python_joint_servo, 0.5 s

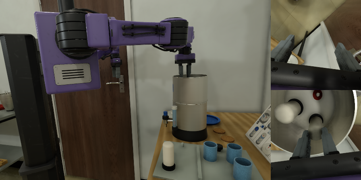R joints 90 7 97 57 46 118 123, 599 -19 308, 1 0 -100, -92 39 -1, 29. L joints 149 111 46 136 -35 -145 90, 324 385 313, 0 0 -100, 0 100 0, 94. Torso joints 846. Base. Camera 48 -699 398, 35 92 -17, 93 -37 -6
right.servo_j([1.566, 0.129, 1.695, 1.000, 0.806, 2.054, 2.143])
right.gripper.move(0.029)
left.servo_j([2.594, 1.929, 0.804, 2.365, -0.619, -2.534, 1.565])
left.gripper.move(0.094)
torso.move(0.846)
base.move(0.000, 0.000, 0.000)

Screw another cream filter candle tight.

right.servo_j([1.565, 0.127, 1.716, 1.005, 0.773, 2.087, 2.369])
right.gripper.move(0.043)
left.servo_j([2.589, 1.933, 0.812, 2.369, -0.614, -2.539, 1.569])
